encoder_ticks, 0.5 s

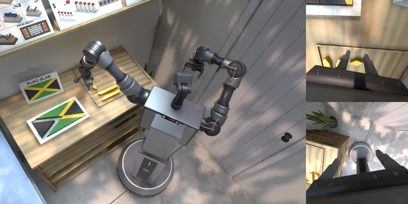R joints 139 3 -113 99 -62 45 -172, 456 -25 274, 0 0 -100, 0 -100 0, 110. L joints 4 138 -78 123 -13 16 55, 116 647 82, -1 0 -100, 65 76 0, 41. Torso joints 680. Base. Camera -751 62 1574, 54 5 -84, 35 -92 17
3629,2077,762,3169,1347,2564,86,110,2099,3615,1157,3443,1899,2228,2669,41,680,0,0,2048

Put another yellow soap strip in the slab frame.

3628,2077,763,3170,1348,2563,88,110,2031,3616,1371,3620,1839,2082,2940,41,680,0,0,2048
